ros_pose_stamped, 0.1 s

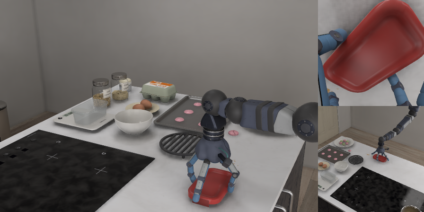R 88 568 20, 0 0 -100, -7 100 0, 95, tips 0 -57 147, 114 0 129, 0 54 147, -112 0 132. Base. Camera -861 142 651, 79 50 -35, 53 -85 -1
pose: {position: {x: 0.0880, y: 0.5680, z: 0.0201}, orientation: {x: -0.034, y: 0.999, z: 0.001, w: 0.002}}
gripper: {position: 0.0954}
thumb: {thumb_x: 0.0000, thumb_y: -0.0574, thumb_z: 0.1468}
index: {index_x: 0.1143, index_y: 0.0000, index_z: 0.1290}
middle: {middle_x: -0.0001, middle_y: 0.0540, middle_z: 0.1469}
ring: {ring_x: -0.1117, ring_y: 0.0000, ring_z: 0.1318}
base: {forward: 0.0000, left: 0.0000, turn_left: 0.000}

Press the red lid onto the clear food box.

gripper: {position: 0.0763}
thumb: {thumb_x: 0.0000, thumb_y: -0.0314, thumb_z: 0.1418}
index: {index_x: 0.1083, index_y: 0.0000, index_z: 0.1340}
middle: {middle_x: -0.0001, middle_y: 0.0140, middle_z: 0.1349}
ring: {ring_x: -0.1077, ring_y: 0.0000, ring_z: 0.1348}
